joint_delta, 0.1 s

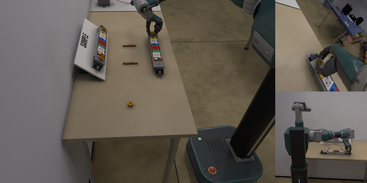R joints 80 72 -99 80 -102 105 -20, 399 -529 59, 1 0 -100, -88 -47 -1, 36, tips 15 21 124, 24 72 125, 7 72 125, -10 41 66, -21 39 60. Torso joints 639. Base. Camera 670 647 744, -11 -70 -70, -99 14 2

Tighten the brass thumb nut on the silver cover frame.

R504551483629360440328501t500500500m500500500r500500500l501500499 B500500500
